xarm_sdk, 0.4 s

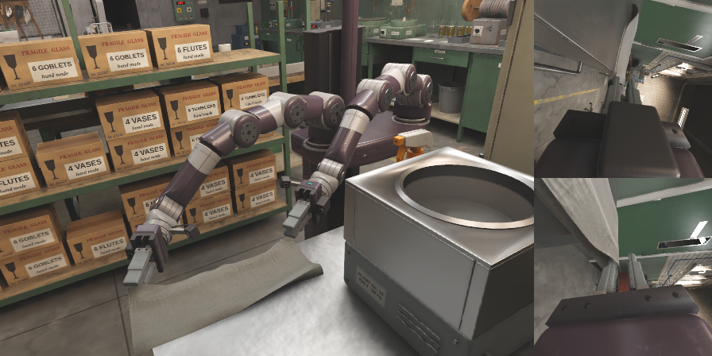R 369 -839 881, 86 -50 -13, 12 -5 99, 21. L 372 -498 886, 50 -85 -18, 9 -15 98, 14. Camera 968 -829 1351, -81 38 -44, 46 89 -7
right.set_servo_cartesian([368.6, -838.9, 880.6, 97.3, 1.1, 60.2])
right.set_gripper_position(190)
left.set_servo_cartesian([372.2, -497.9, 885.6, 100.2, 0.2, 30.8])
left.set_gripper_position(124)

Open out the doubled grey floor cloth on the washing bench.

right.set_servo_cartesian([354.0, -830.5, 861.1, 90.6, -0.2, 56.3])
right.set_gripper_position(327)
left.set_servo_cartesian([361.3, -443.4, 921.7, 100.2, 0.2, 28.4])
left.set_gripper_position(179)
